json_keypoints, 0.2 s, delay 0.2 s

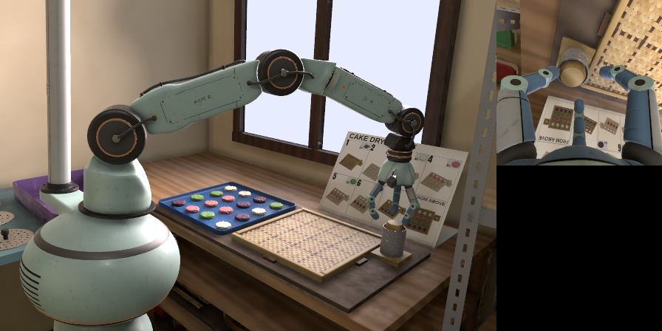R 569 -357 934, 0 1 -100, 17 99 1, 68, tips 0 -42 146, 36 21 146, -36 21 146. Base. Camera -440 -858 1349, 67 70 -26, 73 -69 2
{"arm": {"points": [569.1, -358.0, 1053.7, 561.8, -400.2, 933.4, 576.7, -313.9, 934.1], "thumb": [0.0, -41.7, 146.3], "index": [36.1, 21.1, 146.3], "middle": [-36.5, 20.8, 146.5]}, "base": [0.0, 0.0, 0.000]}

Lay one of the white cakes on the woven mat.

{"arm": {"points": [558.5, -267.4, 1065.0, 550.6, -303.8, 944.7, 564.9, -228.8, 945.3], "thumb": [0.0, -37.3, 145.9], "index": [31.6, 18.4, 145.9], "middle": [-31.4, 18.3, 146.0]}, "base": [-0.1, 0.0, 0.000]}
